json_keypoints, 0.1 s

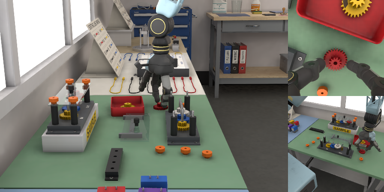R 676 -108 36, 1 -1 -100, 62 -79 1, 42, tips 0 -33 176, 30 124 157, 0 32 178, -30 125 157. Base. Camera 284 1317 462, 29 -92 -27, -95 -30 -1
{"arm": {"points": [674.7, -107.1, 155.7, 656.9, -83.9, 35.3, 694.9, -132.6, 36.1], "thumb": [0.0, -33.5, 176.0], "index": [30.3, 124.3, 157.2], "middle": [0.0, 31.6, 178.0], "ring": [-30.3, 124.5, 157.2]}, "base": [0.0, 0.0, 0.000]}

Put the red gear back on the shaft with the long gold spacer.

{"arm": {"points": [674.7, -107.0, 149.2, 657.1, -83.7, 28.8, 695.2, -132.6, 29.7], "thumb": [0.0, -33.4, 175.9], "index": [30.3, 124.6, 156.7], "middle": [0.0, 31.8, 178.0], "ring": [-30.3, 124.8, 156.9]}, "base": [0.1, 0.0, 0.000]}
